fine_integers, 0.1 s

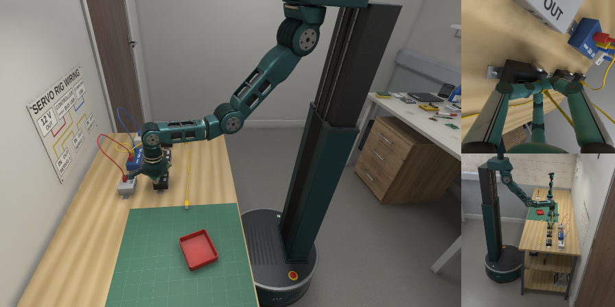R 549 80 52, 8 -60 -79, 1 -80 61, 2, tips 0 -2 145, 11 6 149, -11 6 150. Base. Camera 324 857 701, -6 -82 -57, -100 3 6
54948,8009,5201,24886,490,979,178,0,-237,14476,1080,623,14926,-1103,637,14992,0,0,0

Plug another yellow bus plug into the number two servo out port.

54746,8028,3862,24969,574,778,2650,0,1275,13255,-2320,-1277,11932,2310,-1371,11895,-2,0,7
